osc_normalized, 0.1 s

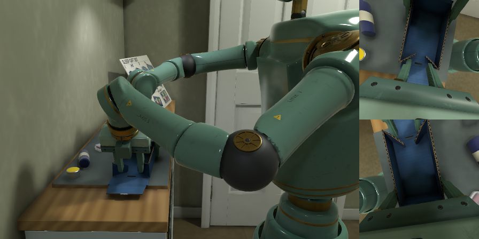R 533 18 27, 1 38 -92, 100 -3 0, 95. L 537 148 43, -2 -42 -91, -100 4 0, 40. Base. Camera 425 818 349, -1 -96 -26, -100 1 1

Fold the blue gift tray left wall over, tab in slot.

[0.000, 0.000, 0.000, 0.000, 0.000, 0.000, -0.62, -0.004, -0.009, 0.000, 0.000, 0.000, 0.000, 0.21, 0.000, 0.000, 0.000]
